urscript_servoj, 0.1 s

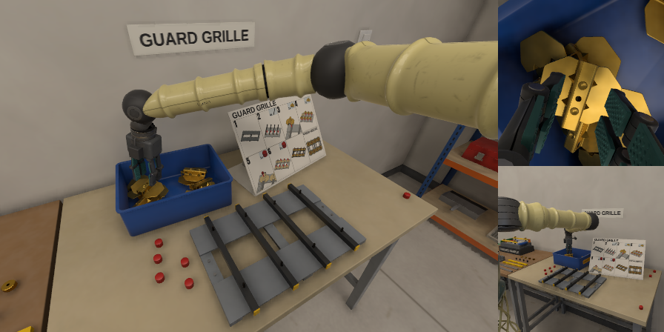R joints 76 54 90 74 84 67 -75, 885 -480 105, 17 5 -98, -98 -11 -18, 43. Torso joints 751. Base. Camera 374 -73 555, 30 -75 -58, -92 -38 1
servoj([1.3311, 0.9465, 1.5780, 1.2991, 1.4652, 1.1719, -1.3142])
rq_move(156)
set_torso([0.751])
set_base([0.000, 0.000, 0.0000])

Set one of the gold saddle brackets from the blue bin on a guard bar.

servoj([1.3193, 0.9395, 1.5717, 1.2897, 1.4588, 1.1475, -1.3139])
rq_move(165)
set_base([0.000, 0.000, 0.0003])
